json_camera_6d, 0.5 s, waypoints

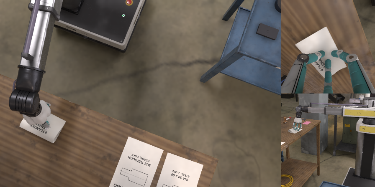R -379 98 1119, -9 30 95, 99 -6 11, 20, tips 0 -18 147, 16 9 147, -16 9 147. Camera 1263, 1 -12 -99
{"arm": {"position": [-0.379, 0.098, 1.119], "rotation": [-0.094, -0.952, 0.293, 0.992, -0.064, 0.111], "gripper": 0.020, "thumb": [0.000, -0.018, 0.147], "index": [0.016, 0.009, 0.147], "middle": [-0.016, 0.009, 0.147]}}

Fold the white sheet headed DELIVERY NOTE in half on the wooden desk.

{"arm": {"position": [-0.379, 0.099, 1.125], "rotation": [-0.094, -0.952, 0.292, 0.992, -0.065, 0.111], "gripper": 0.021, "thumb": [0.000, -0.018, 0.147], "index": [0.016, 0.009, 0.147], "middle": [-0.016, 0.009, 0.147]}}
